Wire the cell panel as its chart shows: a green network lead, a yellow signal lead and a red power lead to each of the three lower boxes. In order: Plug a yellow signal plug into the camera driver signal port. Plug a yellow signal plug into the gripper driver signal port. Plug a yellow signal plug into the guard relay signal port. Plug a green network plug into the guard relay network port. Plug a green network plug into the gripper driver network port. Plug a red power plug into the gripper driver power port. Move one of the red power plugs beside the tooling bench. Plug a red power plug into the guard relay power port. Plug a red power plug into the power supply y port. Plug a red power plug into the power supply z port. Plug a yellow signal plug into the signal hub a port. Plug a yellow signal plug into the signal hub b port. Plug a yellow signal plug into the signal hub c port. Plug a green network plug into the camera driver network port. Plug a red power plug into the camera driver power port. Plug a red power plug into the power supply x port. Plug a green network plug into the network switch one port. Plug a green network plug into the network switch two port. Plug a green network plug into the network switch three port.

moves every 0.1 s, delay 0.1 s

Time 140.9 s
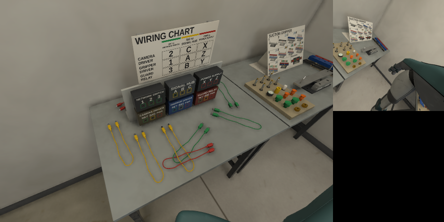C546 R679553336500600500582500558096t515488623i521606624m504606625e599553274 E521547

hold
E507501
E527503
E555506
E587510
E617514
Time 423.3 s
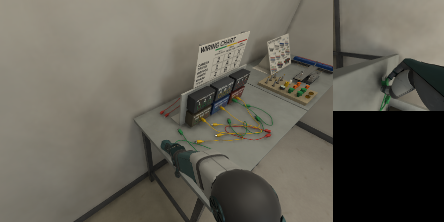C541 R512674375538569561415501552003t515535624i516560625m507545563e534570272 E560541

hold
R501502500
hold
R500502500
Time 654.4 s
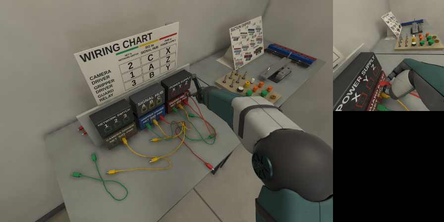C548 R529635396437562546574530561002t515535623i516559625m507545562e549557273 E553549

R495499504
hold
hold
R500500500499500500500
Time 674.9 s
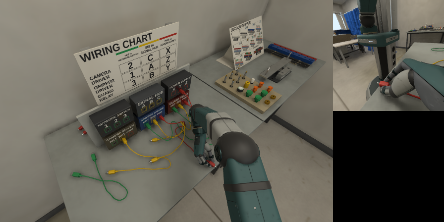C548 R553672322556570456438500421004t516533625i516560626m506543574e546590294 E553549

Rt502520493i504481492m500500497
Rt501517494i503483493m500500497
Rm500500497
Rm500500497
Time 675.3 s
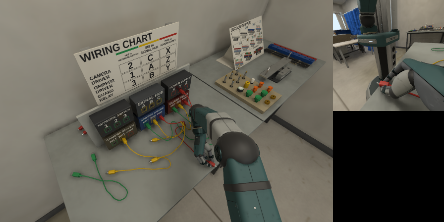C548 R553672322556570456438500421003t515534624i517559626m506544570e546590294 E553549

hold
Rt502517494m500500497
hold
hold
R499494500501500499500m500500497
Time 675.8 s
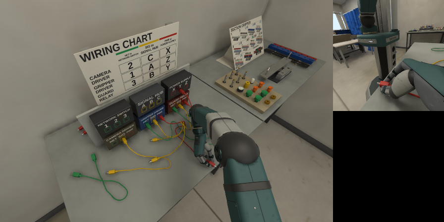C548 R553672322556570456438500421003t515534624i516559625m506544566e546590294 E553549

R498488501502501498500
R495480502505502496500
R491475502507503494500m500501499
R487475502509505491500
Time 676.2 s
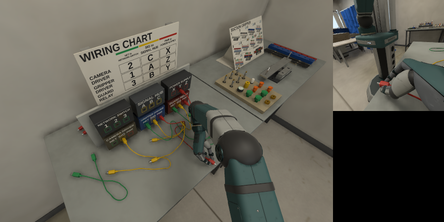C548 R551666323558570459437507423003t515534624i516559625m507544563e546586292 E553549

R485479502511506489500
R485483501512508489500
R486485500512508490500
R487487501512509491500
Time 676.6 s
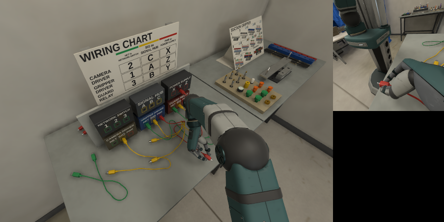C548 R545658323565567464433528432003t515534624i516559625m507545563e542576287 E553549

R487488503512510491500
R486488503512510492500
R485489503512510492500
R486490503512511493500
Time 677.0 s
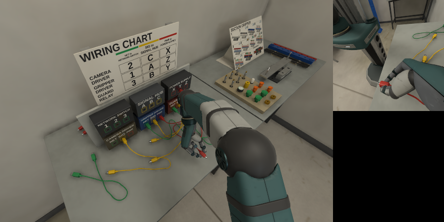C548 R539653324569564466429548448003t515534624i516559625m507545563e540569282 E553549

R487490504512512493500
R488490505512512494500
R488491505512513495500
R488491504512513495500
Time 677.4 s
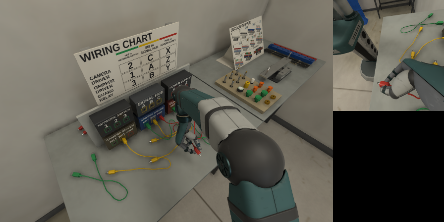C548 R533649326569564465428562470003t515534624i516559625m507545563e538564278 E553549

R487491504511513496500
R487492505511513496500
R487492505511514497500
R488492505511514498500
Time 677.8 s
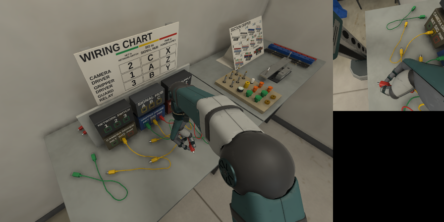C548 R527645328566565462428569495003t515534624i516559625m507545563e537559273 E553549

R489492504511515498500
R491493505510515499500
R491494506510515499500
R491494507509515500500
